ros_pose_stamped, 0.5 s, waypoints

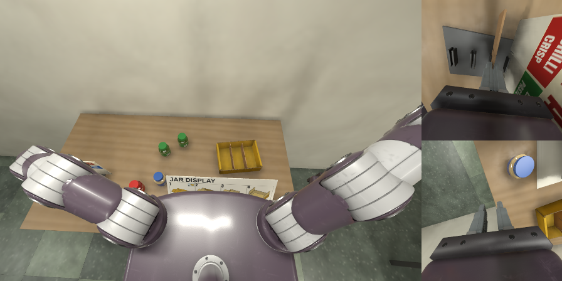R 208 -410 161, 0 0 -100, 16 99 0, 24. L 270 634 60, 8 0 -100, 100 -2 8, 3. Base. Camera 9 4 909, 51 1 -86, 3 -100 0
right_pose: {position: {x: 0.2075, y: -0.4103, z: 0.1611}, orientation: {x: 0.079, y: 0.997, z: -0.001, w: 0.000}}
right_gripper: {position: 0.0244}
left_pose: {position: {x: 0.2705, y: 0.6337, z: 0.0601}, orientation: {x: 0.712, y: 0.701, z: 0.028, w: 0.029}}
left_gripper: {position: 0.0029}
base: {forward: 0.0000, left: 0.0000, turn_left: 0.000}

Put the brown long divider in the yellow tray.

right_pose: {position: {x: 0.2069, y: -0.4109, z: 0.1610}, orientation: {x: 0.079, y: 0.997, z: 0.000, w: 0.000}}
left_pose: {position: {x: 0.2693, y: 0.6338, z: 0.0753}, orientation: {x: 0.712, y: 0.701, z: 0.030, w: 0.029}}
left_gripper: {position: 0.0058}
